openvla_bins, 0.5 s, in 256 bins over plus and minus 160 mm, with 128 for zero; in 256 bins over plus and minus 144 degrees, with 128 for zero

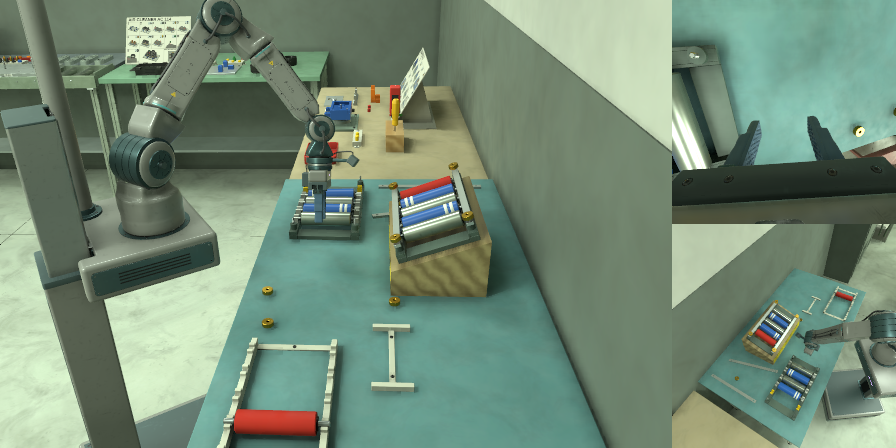R -41 -21 1536, 0 99 16, -9 16 -98, 54. Base. Camera 1637, -3 -89 -46

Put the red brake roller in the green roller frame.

116 172 44 132 128 127 124 128 128 128
